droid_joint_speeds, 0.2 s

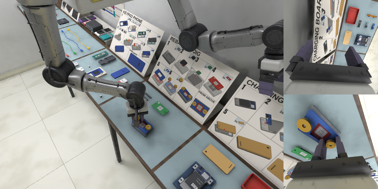R joints -5 9 -41 95 3 -84 69, 274 -62 47, 1 0 -100, -46 -89 -1, 30. L joints 31 6 -1 90 6 -99 0, 617 273 329, 38 0 -93, 0 -100 0, 94. Torso joints 597. Base. Camera 683 -358 747, -54 43 -73, 62 79 0

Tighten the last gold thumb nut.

[0.00, 0.00, 0.00, 0.00, 0.00, 0.00, 0.00, 0.59, 0.00, 0.00, 0.00, 0.00, 0.00, 0.00, 0.00, 0.00, 0.000, 0.000, 0.000, 0.00]
